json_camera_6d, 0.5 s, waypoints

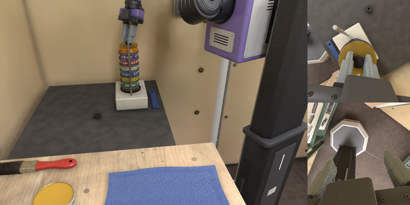R 313 -360 1068, 0 87 49, 66 -37 65, 94. L -109 -261 1014, -17 96 21, -84 -26 48, 23. Base. Camera 1339, -1 -87 -49
{"right": {"position": [0.313, -0.360, 1.068], "rotation": [-0.752, -0.320, 0.576, 0.659, -0.371, 0.654], "gripper": 0.094}, "left": {"position": [-0.109, -0.261, 1.014], "rotation": [-0.513, 0.097, -0.853, -0.840, -0.259, 0.476], "gripper": 0.023}, "base": [0.000, 0.000, 0.000]}

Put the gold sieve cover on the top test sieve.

{"right": {"position": [0.313, -0.360, 1.068], "rotation": [-0.752, -0.320, 0.576, 0.659, -0.371, 0.654], "gripper": 0.094}, "left": {"position": [-0.108, -0.259, 1.014], "rotation": [-0.514, 0.097, -0.853, -0.840, -0.259, 0.477], "gripper": 0.036}, "base": [0.000, 0.000, -0.001]}
